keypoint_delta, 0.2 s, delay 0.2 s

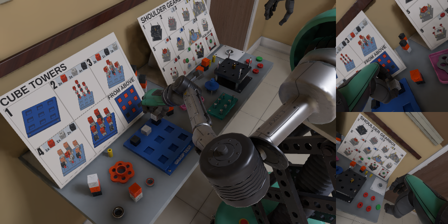R 415 485 987, -7 100 7, -74 -10 66, 40, tips 15 19 124, 21 74 125, 4 74 125, -12 75 122, -27 77 109. L -36 660 649, -9 99 7, 81 12 -58, 11, tips 15 -27 124, 15 -62 125, 6 -45 63, -10 -43 56, -22 -42 51. Camera 1519, 1 71 70, 100 -1 0

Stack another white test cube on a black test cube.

R500500500503501497497500503t500500500i500500500m500500500r500500500l500500500 L499505501493498505511501492t501485496i502514496m500501500r500500500l501500500
